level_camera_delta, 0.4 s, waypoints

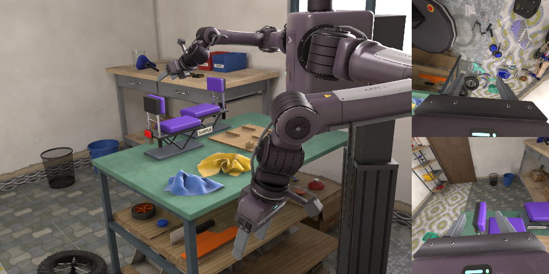R -177 264 1609, -68 49 55, 66 7 75, 68. L 64 448 664, -25 95 16, -61 -3 -79, 74. Base. Camera 630, -2 32 95, 100 5 0

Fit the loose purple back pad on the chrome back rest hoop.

R503495498501498502500 L499501500500500500500 B500500500
